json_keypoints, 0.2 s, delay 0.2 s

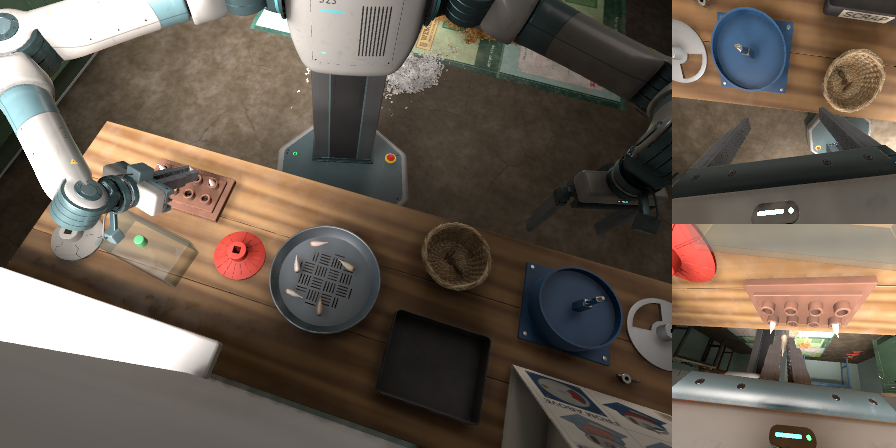R 406 -353 92, -65 35 -67, -47 -88 -1, 11. L 521 432 159, 0 0 -100, 0 -100 0, 128. Base. Camera 847 -25 851, -40 1 -91, -4 100 2
{"right": {"points": [483.9, -395.1, 173.0, 413.0, -338.9, 92.6, 398.4, -366.4, 92.3]}, "left": {"points": [520.7, 431.9, 279.1, 520.5, 357.8, 159.2, 520.5, 505.8, 159.1]}, "base": [0.0, 0.0, 0.000]}

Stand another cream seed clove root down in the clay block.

{"right": {"points": [486.1, -415.7, 138.5, 406.2, -352.5, 73.5, 392.0, -376.6, 73.5]}, "left": {"points": [520.7, 432.0, 278.8, 520.6, 357.9, 158.9, 520.5, 505.9, 158.7]}, "base": [0.0, 0.1, 0.000]}
